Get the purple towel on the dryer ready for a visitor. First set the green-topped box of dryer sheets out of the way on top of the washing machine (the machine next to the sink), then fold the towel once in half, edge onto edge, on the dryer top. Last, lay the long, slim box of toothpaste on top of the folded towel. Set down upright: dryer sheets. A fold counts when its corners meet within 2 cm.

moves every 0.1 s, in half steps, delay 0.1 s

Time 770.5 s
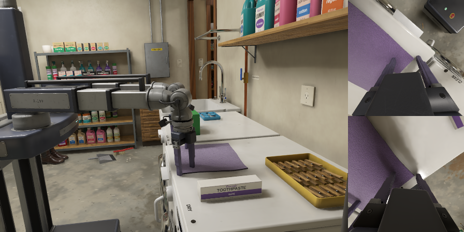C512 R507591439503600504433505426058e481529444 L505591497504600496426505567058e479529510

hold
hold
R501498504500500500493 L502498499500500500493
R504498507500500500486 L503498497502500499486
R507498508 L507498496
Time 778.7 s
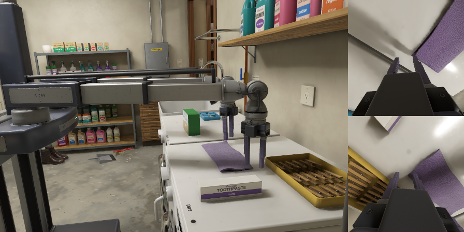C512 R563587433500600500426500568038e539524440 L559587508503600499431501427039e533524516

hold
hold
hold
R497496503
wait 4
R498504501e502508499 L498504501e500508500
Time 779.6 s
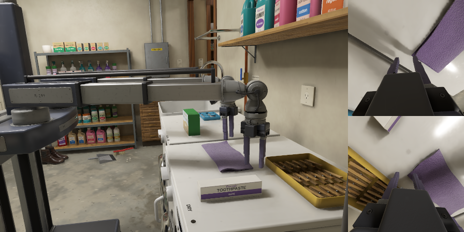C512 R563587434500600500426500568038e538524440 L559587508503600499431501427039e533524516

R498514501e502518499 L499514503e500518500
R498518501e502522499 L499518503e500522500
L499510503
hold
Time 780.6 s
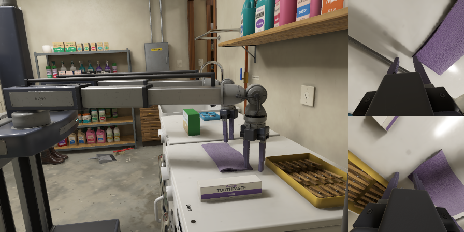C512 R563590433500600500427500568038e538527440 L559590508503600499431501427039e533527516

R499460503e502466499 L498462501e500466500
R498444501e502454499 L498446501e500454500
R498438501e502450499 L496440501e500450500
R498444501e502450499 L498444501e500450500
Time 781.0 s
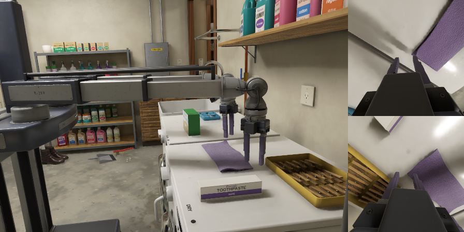C512 R563582434500600500426500568038e538519440 L559582508503600499431501427039e533519516

R498456501e502460499 L498456501e500460500
R498474501e502478499 L499474503e502478499
hold
hold
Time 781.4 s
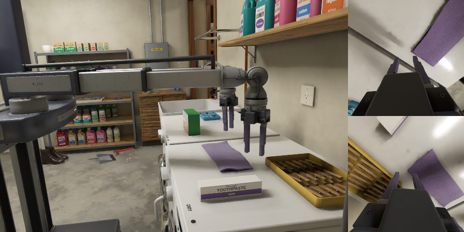C512 R563576433500600500426500568038e538513440 L559576508503600499431501427039e533513516

L498498501
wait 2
R485496486500508500536 L504496507496500495540
R469496468500520500500 L511494513491500490540
R445496440500536500500 L518492523482500483540
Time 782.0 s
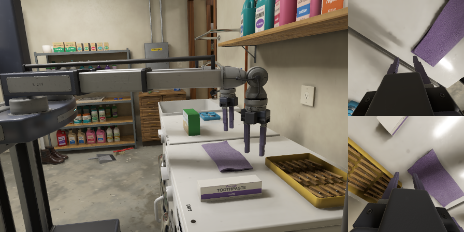C512 R562577432500600500429500570038e536513437 L560576509504600498431501427039e533513518

R428496423500548500500 L524486528475500476540
R416496404500556500500 L530480534472500471534
R413496400500560500500 L533474536471500470500
R418496405500558500500 L532468534472500471500
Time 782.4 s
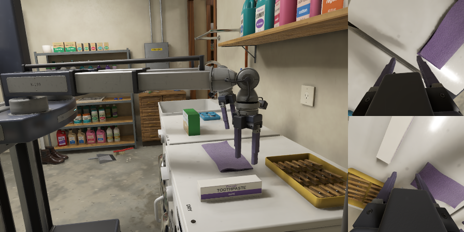C512 R548576416500600500455500589061e523513422 L565574514519596482431500427069e528513533

R426496417500550500500 L529468530474500473500
R444496438500538500500 L521472525480500479500
R463496457498524501500 L513478515487500485500
R480496479498512501500 L507486508
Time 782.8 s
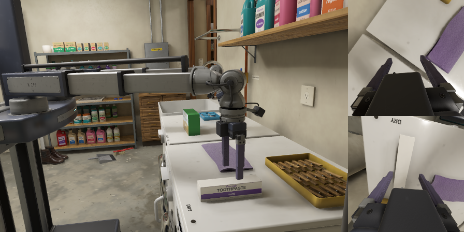C512 R536576401500600501484499599074e512514411 L571569519534588468432500427080e524514544

hold
R498496501500502500500
hold
hold
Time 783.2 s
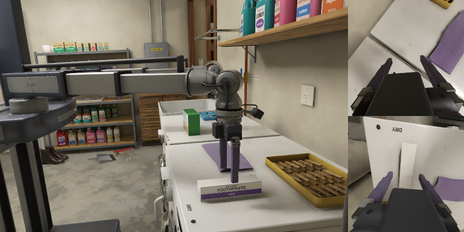C512 R534576399500600500488500599074e511514410 L571568520536587466431500427080e524514545

R498500501 L496502501
R498514501e500518500 L498514501e500518500
R499532503e500534500 L498532501e502534499
R499546503e500546500 L498546501e502546499
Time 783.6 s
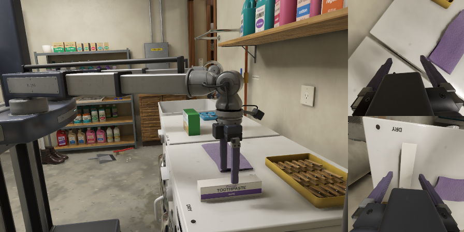C512 R534578399500600500488500599074e511516410 L571570520536587466431500427080e524516544

R499550503e500550500 L498552501e502550499
R498544501e500548500 L498544501e500548500
R498528501e500532500 L499528503e501532502
hold
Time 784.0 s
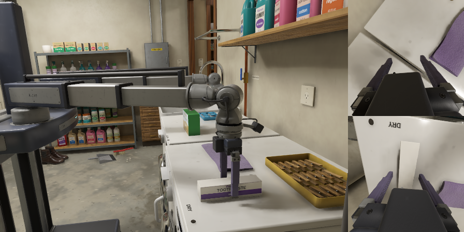C512 R534588399500600500488500599074e512526410 L571580520536587466431500427080e524526544

hold
hold
R499496503
R497496505500502500462
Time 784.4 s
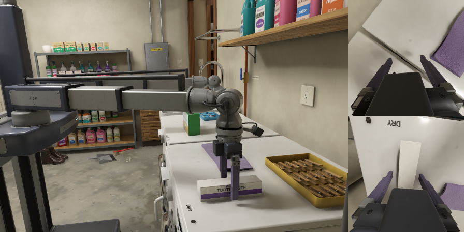C512 R534589399500600500488500599074e512526410 L571580520536587466431500427080e524526544

hold
hold
hold
hold
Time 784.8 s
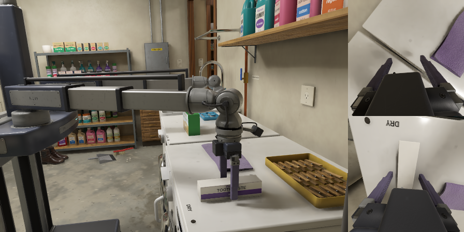C512 R534589399500600500489500599067e511526410 L571580520536587466432500427080e524526544

hold
hold
hold
R498496501499500498494
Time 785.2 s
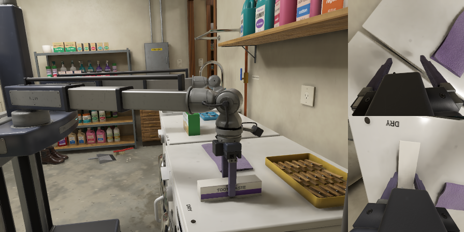C512 R534589399500600500489500599040e511526410 L571580520536587466431500427080e524526544

hold
hold
hold
hold
hold
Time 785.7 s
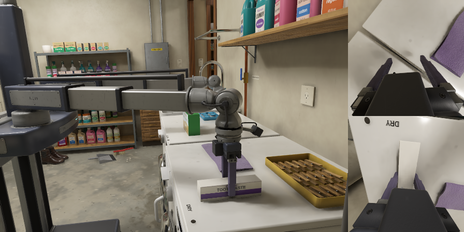C512 R534589399500600500489500599039e511526410 L571580520536587466431500427080e524526544

hold
R498492501 L498492501
R498478501e500482500 L498478501e500482500
R498462501500500500500e502464499 L498462501e500464500
R499448503e502456499 L498448501e498456501
R499446503e502450499 L498446501e500450500
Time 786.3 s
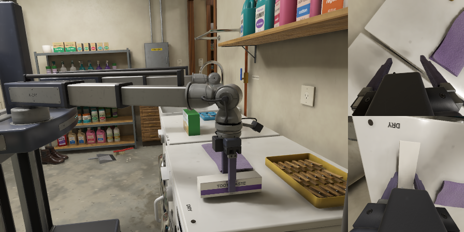C512 R534583399500600500489500599039e511520410 L571575520536587466431500427080e524520544

R499454503e500458500 L498456501e500458500
R498472501e500476500 L498474501e500476500
hold
L499498503
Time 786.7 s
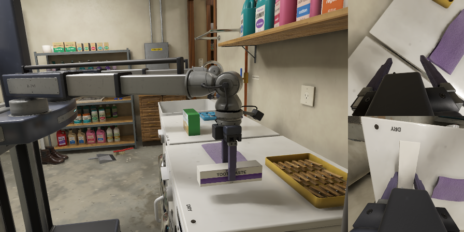C512 R534577399500600500489500599039e511515410 L571569520536587467431500427080e524515544

hold
hold
hold
R502496518500490500500
R504496539500476500500
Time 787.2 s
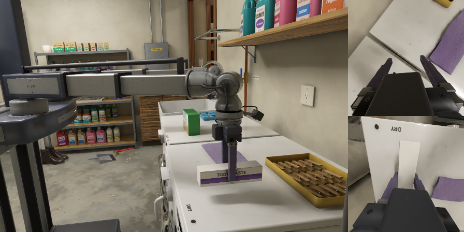C512 R534578400500600500488500599039e511515411 L571570520536587467431500427080e524515544

R510496568500458500500
R515496590500444500500
R517496604500434500500
R518496612500428500500
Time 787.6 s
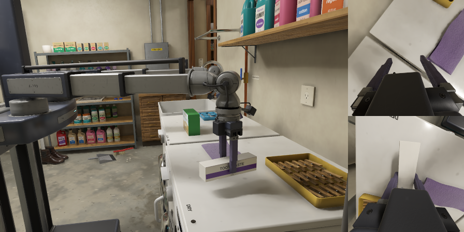C512 R537578415500600500455500589039e514515425 L571570520536587467432500427080e524515544

R518496614500428500500
R518496614500428500500
R518496612500428500500
R518496612502428499500
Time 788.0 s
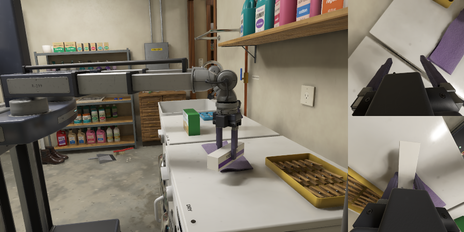C512 R541578437500600499418500557039e517515444 L571570520536587467431500427080e524515544

R520496611502428499500
R520496611502428499500
R517496604500432500500
R514496594500440500500
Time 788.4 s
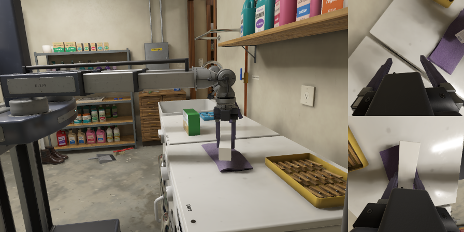C512 R545578459500600500401500513039e520515462 L571570520536587467432500427080e524515544

R510496570500456500500
R507496548500470500500
R503496522
R499496509502494499500
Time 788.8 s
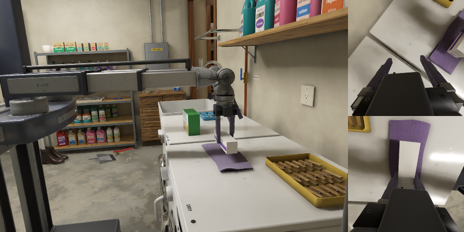C512 R547578469500600499401500490039e522515471 L571570520536587466431500427080e524515544

hold
hold
hold
R498502501 L498502501
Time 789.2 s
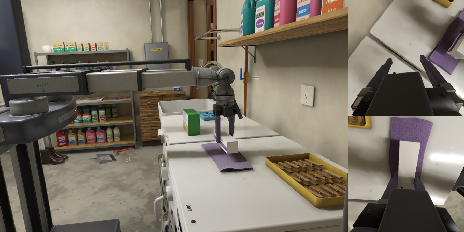C512 R547578469500600500401500489039e521515471 L571570520536587466432500427080e524515544

R498514501e501518502 L498514501e500518500
R498530501e501534502 L498530501e500534500
R498540501e501544502 L498540501e500544500
R498540501e501542502 L498540501e500542500
